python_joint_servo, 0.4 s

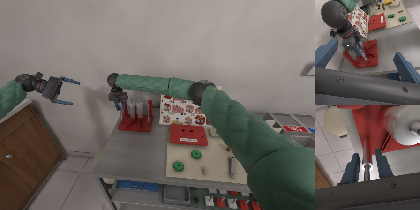R joints 82 12 -89 70 82 -86 74, 914 84 1010, 0 0 -100, -29 -96 0, 30. L joints 58 51 -47 83 136 -80 72, 848 299 1197, -11 -94 -31, -79 28 -55, 110. Torso joints 794. Base. Camera 155 -12 1569, 79 -17 -59, -20 -98 1
right.servo_j([1.424, 0.212, -1.556, 1.214, 1.430, -1.498, 1.298])
right.gripper.move(0.030)
left.servo_j([1.013, 0.887, -0.829, 1.451, 2.377, -1.393, 1.255])
left.gripper.move(0.110)
torso.move(0.794)
base.move(0.000, 0.000, 0.000)

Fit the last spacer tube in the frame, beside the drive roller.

right.servo_j([1.518, 0.263, -1.518, 1.292, 1.500, -1.583, 1.297])
left.servo_j([1.014, 0.887, -0.829, 1.452, 2.377, -1.392, 1.257])
